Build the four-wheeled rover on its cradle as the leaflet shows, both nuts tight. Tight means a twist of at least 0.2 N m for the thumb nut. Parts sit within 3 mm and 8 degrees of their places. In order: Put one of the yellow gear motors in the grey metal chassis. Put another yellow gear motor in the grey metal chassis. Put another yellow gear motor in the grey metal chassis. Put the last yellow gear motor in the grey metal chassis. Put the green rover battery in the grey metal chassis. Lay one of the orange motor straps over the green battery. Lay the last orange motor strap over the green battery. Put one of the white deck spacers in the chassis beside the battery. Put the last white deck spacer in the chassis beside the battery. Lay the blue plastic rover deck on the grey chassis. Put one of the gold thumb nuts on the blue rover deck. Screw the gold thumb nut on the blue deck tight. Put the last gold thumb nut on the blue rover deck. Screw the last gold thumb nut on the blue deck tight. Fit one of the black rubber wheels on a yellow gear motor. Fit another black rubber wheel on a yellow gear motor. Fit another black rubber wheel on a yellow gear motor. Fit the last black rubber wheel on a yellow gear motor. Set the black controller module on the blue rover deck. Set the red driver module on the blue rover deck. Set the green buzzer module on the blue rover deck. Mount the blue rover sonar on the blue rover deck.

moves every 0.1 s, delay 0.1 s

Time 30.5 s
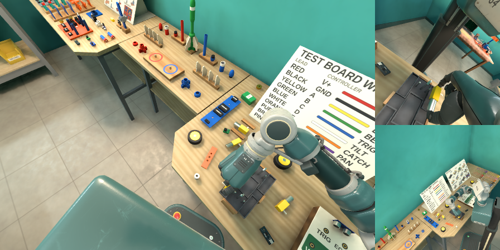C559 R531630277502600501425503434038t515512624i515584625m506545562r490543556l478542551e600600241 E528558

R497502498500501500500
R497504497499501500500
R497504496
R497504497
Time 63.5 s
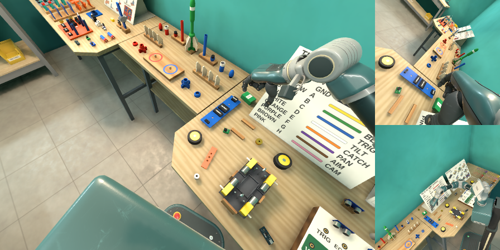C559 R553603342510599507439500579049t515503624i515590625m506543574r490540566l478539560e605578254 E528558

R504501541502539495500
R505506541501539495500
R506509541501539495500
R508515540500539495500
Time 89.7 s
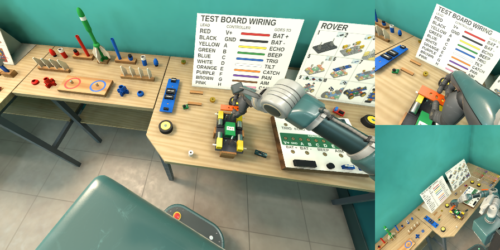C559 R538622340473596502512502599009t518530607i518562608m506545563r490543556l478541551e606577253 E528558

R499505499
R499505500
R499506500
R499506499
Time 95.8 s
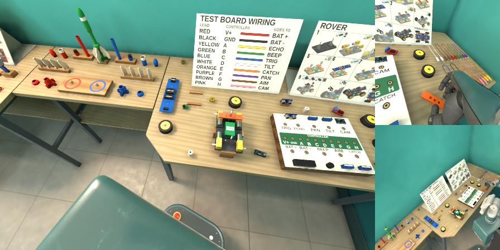C559 R675636289484596522583501555021t516522607i517572608m506544574r490540566l479539559e616566199 E528558

R499509501
hold
R497500500
R498500500
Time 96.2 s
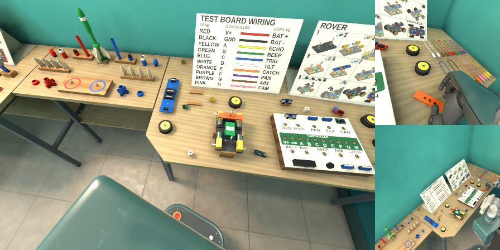C559 R678641289485596523584500554021t516522607i517572608m506544574r490540566l479539559e616569202 E528558

hold
R498503501
R497508501501501500500
R496514502e500504507
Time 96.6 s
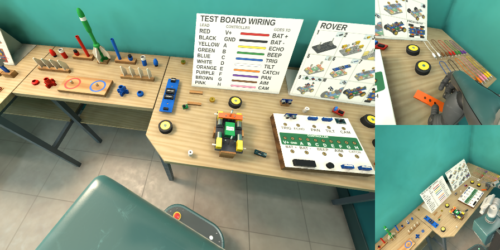C559 R678642289485596523584500554021t516522607i517572608m506544574r490540566l479539559e616569202 E528558

R496517503501501499500
R496515504
R496512502
R498505500
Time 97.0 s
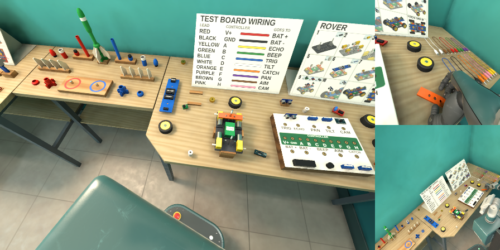C559 R677649290486596524585499553021t516522607i517572608m506544574r490540566l479539559e616571205 E528558

hold
hold
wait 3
R497498500
hold
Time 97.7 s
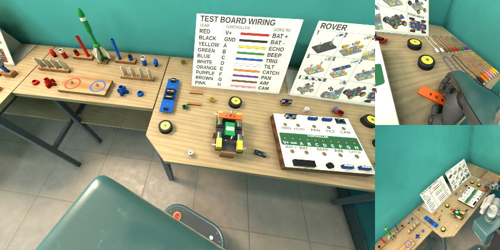C559 R677651290486596524585499552021t516522607i517572608m506544574r490540566l479539559e616572205 E528558

R498498500
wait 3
R498500500
R498502500
R498503499
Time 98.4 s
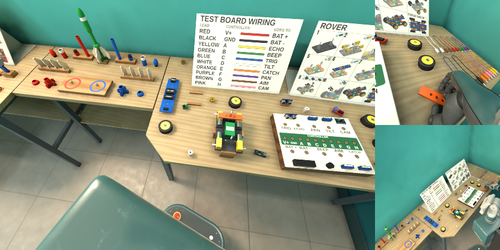C559 R677651291486596524585499552021t516522607i517572608m506544574r490540566l479539559e616572205 E528558

R498502499
R498499500
hold
hold
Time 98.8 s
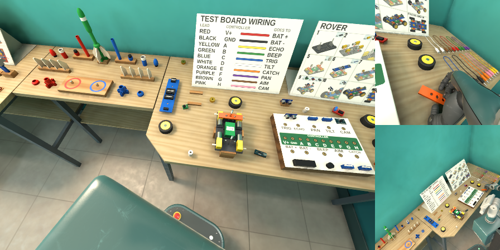C559 R677651291486596524585499552021t517522606i517572608m506544574r490540566l479539559e616573206 E528558

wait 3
R498499499t501503500i501495500
Rt501504500
Ri501495500
Rt500503500i500495500
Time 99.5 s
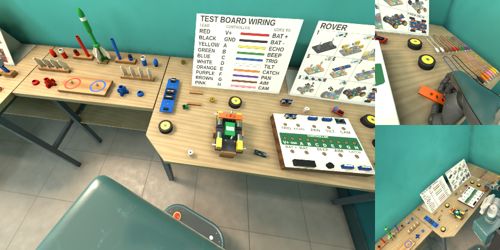C559 R677651291486596524585499552017t517524607i517568608m506544574r490540566l479539559e616573205 E528558

Ri500495500
Rt500502500i500495500
Rt500503500i500495500
Rt501504500i501495500
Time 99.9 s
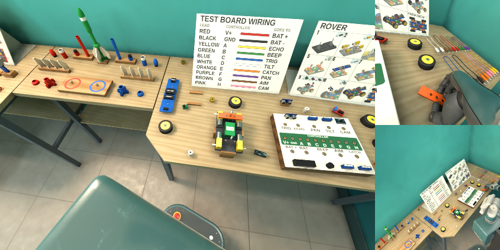C559 R677651291486596524585499552011t517527607i518563608m506544574r490540566l479539559e616573205 E528558

Rt500501499i500498498
Rt500503498i501496497m500500498r500500498l500500499
Rt500506497i501494496m500500497r500500497l501500497
Rm500500497
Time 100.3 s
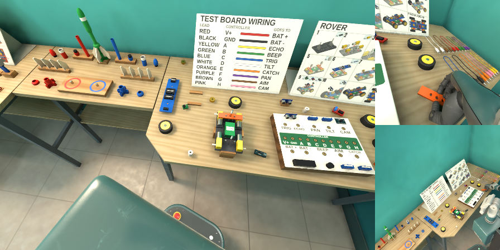C559 R677651291486596524585499552009t518529606i518562608m506544573r490540565l478539559e616573205 E528558

Rm500500497r500500497l501501497
Rm500500497r500500497
Rm500500497r500500497l500500498
Rm500500497r500500497l500500498
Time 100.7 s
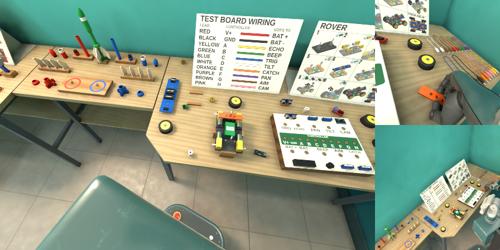C559 R677651291486596524585499552009t518530607i518562608m507544569r490540561l479540555e616573205 E528558

hold
R498496500m500500497r500501497l500501498
R497488500
R490477501500499500500i502492496m500500497l500501498
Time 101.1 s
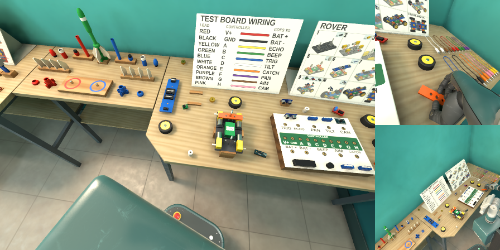C559 R677650291486596524585499553009t518530607i518562608m507544565r491541558l479540553e616572205 E528558

R472466504499496500500m500501498r499501499
R455461508500493500500
R444465510500491500500
R439473510500490500500r500502499l500501500
